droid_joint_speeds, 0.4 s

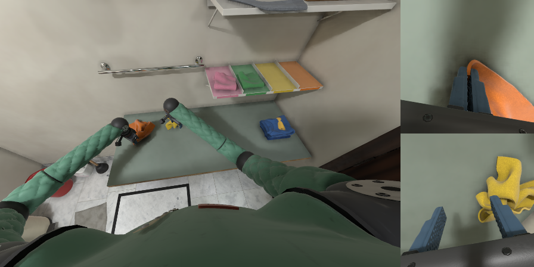R joints 30 8 -46 97 19 -103 93, 732 64 893, 21 0 -98, 69 71 15, 62. L joints 24 50 -44 102 49 -82 -1, 682 366 806, 8 0 -100, 62 78 5, 3. Torso joints 854. Base. Head -9 54. Camera 135 -6 1603, 57 -9 -82, -15 -99 0

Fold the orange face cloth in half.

[0.00, 0.00, 0.00, 0.00, 0.00, 0.00, 0.00, 0.44, -0.03, 0.10, -0.06, 0.09, 0.02, 0.09, -0.34, 0.98, 0.000, 0.000, 0.000, 0.000, 0.00, 0.00]
